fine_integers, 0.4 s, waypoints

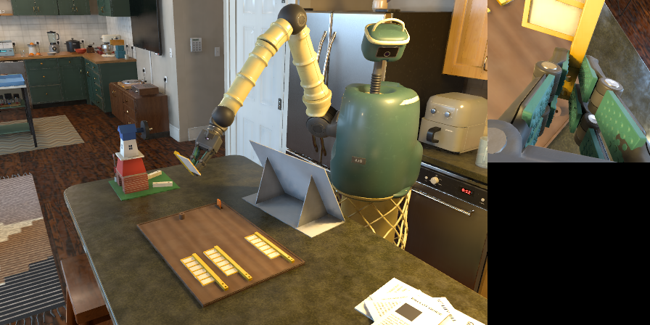R 769 -455 237, 69 -11 -72, 10 -96 25, 13. Base. Camera 1878 414 797, -80 -48 -36, -51 86 0
76858,-45503,23728,27281,2742,10771,1268,0,0,0

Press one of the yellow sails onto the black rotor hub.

72177,-55254,24728,21781,8885,10020,0,-3,2,-3
